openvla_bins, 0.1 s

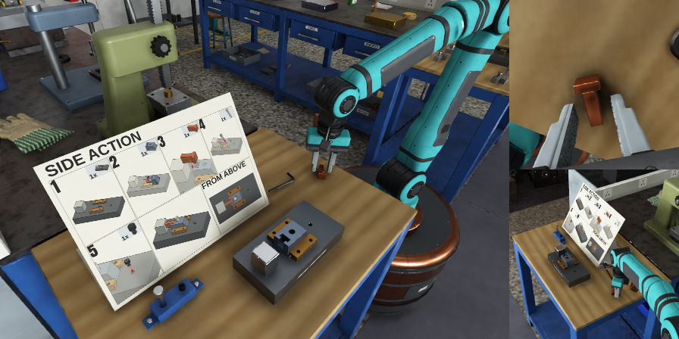R 196 -7 929, -2 77 64, -100 -7 5, 34. Base. Camera 603, 3 -77 -64

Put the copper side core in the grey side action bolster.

128 128 128 128 128 128 79 128 128 128
